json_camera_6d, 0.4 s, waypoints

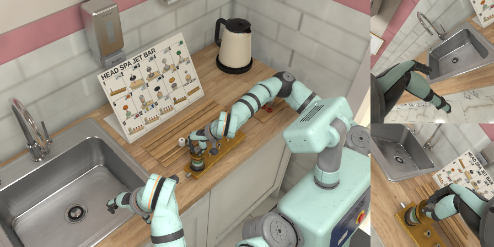R 42 96 1273, 0 69 72, -84 -39 38, 13, tips 19 28 103, 20 50 105, 6 57 105. L -141 236 940, 0 68 73, 93 27 -26, 81, tips 13 10 103, 18 -89 104, 3 -90 105. Base. Camera 1118, -1 -68 -73
{"right": {"position": [0.042, 0.096, 1.273], "rotation": [-0.540, 0.611, -0.579, -0.842, -0.388, 0.376], "gripper": 0.013, "thumb": [0.019, 0.028, 0.103], "index": [0.020, 0.050, 0.105], "middle": [0.006, 0.057, 0.105]}, "left": {"position": [-0.141, 0.236, 0.940], "rotation": [0.379, -0.678, 0.630, 0.926, 0.274, -0.261], "gripper": 0.081, "thumb": [0.013, 0.010, 0.103], "index": [0.018, -0.089, 0.104], "middle": [0.003, -0.090, 0.105]}, "base": [0.000, 0.000, 0.000]}

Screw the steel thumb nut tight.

{"right": {"position": [0.044, 0.093, 1.275], "rotation": [-0.546, 0.612, -0.573, -0.838, -0.391, 0.381], "gripper": 0.011, "thumb": [0.019, 0.027, 0.103], "index": [0.020, 0.050, 0.104], "middle": [0.006, 0.058, 0.105]}, "left": {"position": [-0.139, 0.234, 0.940], "rotation": [0.379, -0.677, 0.631, 0.926, 0.275, -0.260], "gripper": 0.081, "thumb": [0.013, 0.010, 0.103], "index": [0.018, -0.089, 0.104], "middle": [0.003, -0.090, 0.105]}, "base": [0.000, 0.000, 0.000]}
